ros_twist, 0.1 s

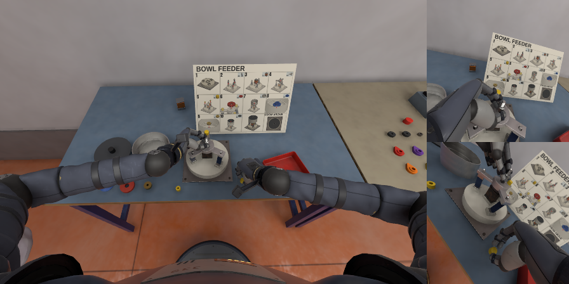R 401 -112 39, 0 0 -100, 93 37 1, 16, tips 15 30 124, 23 60 126, 6 61 125, -10 43 56, -22 42 51. L 504 30 134, 23 -74 -63, -96 -28 -2, 9, tips 16 -31 124, 24 -54 125, 8 -56 124, -10 -42 56, -22 -42 51. Base. Head 0 55. Camera 119 0 680, 58 0 -82, 0 -100 0

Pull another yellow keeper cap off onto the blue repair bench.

right_twist: {linear: {x: 0.066, y: 0.054, z: 0.200}, angular: {x: 0.01, y: 0.08, z: 0.46}}
right_gripper: {position: 0.032}
right_thumb: {thumb_x: 0.000, thumb_y: 0.012, thumb_z: -0.001}
right_index: {index_x: 0.000, index_y: 0.000, index_z: 0.000}
right_middle: {middle_x: 0.000, middle_y: 0.000, middle_z: 0.000}
right_ring: {ring_x: 0.000, ring_y: -0.010, ring_z: 0.040}
right_little: {little_x: 0.006, little_y: -0.019, little_z: 0.048}
left_twist: {linear: {x: 0.000, y: 0.000, z: 0.000}, angular: {x: 0.00, y: 0.00, z: 0.00}}
left_gripper: {position: 0.000}
left_thumb: {thumb_x: 0.000, thumb_y: 0.000, thumb_z: 0.000}
left_index: {index_x: 0.000, index_y: 0.000, index_z: 0.000}
left_middle: {middle_x: 0.000, middle_y: 0.000, middle_z: 0.000}
left_ring: {ring_x: 0.000, ring_y: 0.000, ring_z: 0.000}
left_little: {little_x: 0.000, little_y: 0.000, little_z: 0.000}
cmd_vel: {linear: {x: 0.000, y: 0.000}, angular: {z: 0.00}}
head: {pan: 0.00, tilt: 0.00}
